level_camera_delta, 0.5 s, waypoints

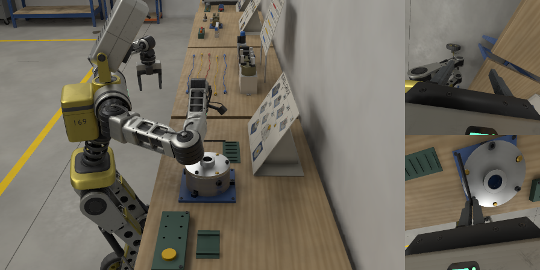R -26 755 1320, 0 100 0, -4 0 -100, 5. L -260 747 1821, 0 100 0, 98 0 17, 80. Base. Camera 912, -1 48 87, 100 2 0

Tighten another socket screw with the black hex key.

R496506499500500500495 L500500500 B500500500
